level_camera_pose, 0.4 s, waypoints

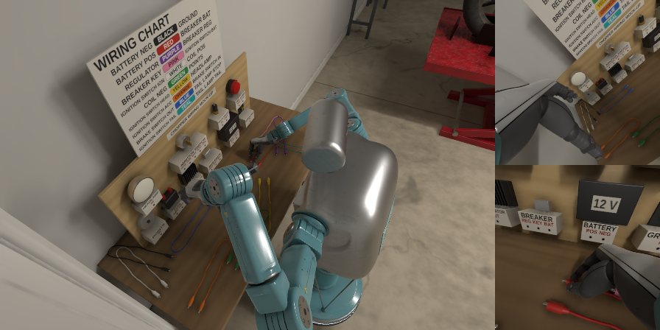R -45 1107 932, -35 82 -46, -79 0 61, 1, tips 16 35 125, 17 56 126, 7 45 63. L -147 644 381, 0 100 0, 87 0 -49, 96, tips 15 12 123, 21 -106 124, 4 -106 125. Base. Camera 1927, -5 78 62, 100 6 0
R489777483465582454421500561001t500500500i500500500m500500500 L463661345500600500587500451096t500500500i500500500m500500500 B500500500

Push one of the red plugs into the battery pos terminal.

R489773483465582454421500561000t501507498i500492497m500499501
